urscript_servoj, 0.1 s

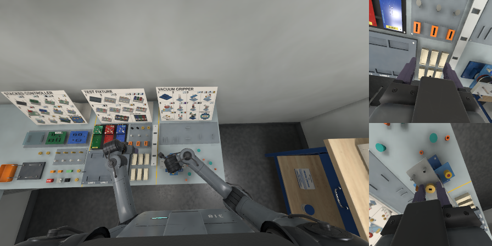R joints -2 0 -47 92 -69 -92 -131, 212 55 145, 0 0 -100, -92 39 0, 31. L joints -18 -7 21 111 -1 -91 -21, 299 349 155, 0 0 -100, 0 -100 0, 71. Torso joints 726. Base. Camera 212 -2 980, 31 -1 -95, -3 -100 0
servoj([-0.0295, -0.0064, -0.8130, 1.5978, -1.2057, -1.6008, -2.2893]) # right
rq_move(172) # right
servoj([-0.3158, -0.1291, 0.3663, 1.9287, -0.0131, -1.5868, -0.3738]) # left
rq_move(63) # left
set_torso([0.726])
set_base([0.000, 0.000, 0.0000])

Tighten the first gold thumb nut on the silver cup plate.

servoj([-0.0214, -0.0152, -0.8081, 1.5843, -1.2697, -1.6003, -2.3678]) # right
set_base([0.000, 0.000, -0.0001])
